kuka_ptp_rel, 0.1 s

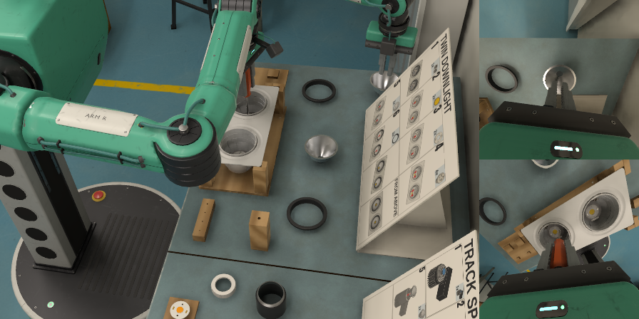R joints 90 10 -85 100 -90 96 -70, 492 70 950, 1 -1 -100, -33 -94 0, 25. L joints 84 20 -79 42 -100 91 -78, 806 252 881, 0 0 -100, 98 -17 0, 9. Torso joints 568. Base. Camera 738 -957 1868, -18 65 -74, 98 19 -6

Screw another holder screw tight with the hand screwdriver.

R: PTP_REL {A1 -0.14, A2 0.05, A3 -0.12, A4 0.11, A5 -0.15, A6 -0.12, A7 0.05}
R: GRIP(0.0)
L: GRIP(9.8)
